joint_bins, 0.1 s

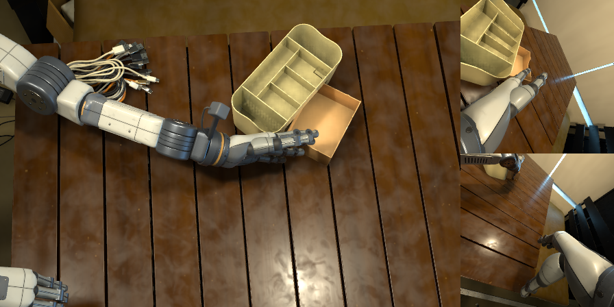R joints 99 26 -73 75 -95 76 -168, 550 -39 131, 0 0 -100, 79 62 0, 96, tips 15 -12 123, 21 106 124, 4 106 125, -13 107 122, -28 104 102. L joints 77 9 18 25 -43 -40 136, 761 401 113, 99 -1 -16, 6 -89 45, 49, tips 69 -87 87, 34 -146 93, 5 -157 98, -23 -145 97, -49 -124 82. Torso joints 432. Camera 879 44 1266, -19 26 -95, 76 65 2

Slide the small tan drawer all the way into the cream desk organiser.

128 128 128 128 128 128 128 255 128 128 128 128 128 128 128 128 128 128 128 128 128 128 128 125 128 128 131 129 128 127 132 128 128 128 128 128 128 128 128 128 128 128 128 128 128 128 128
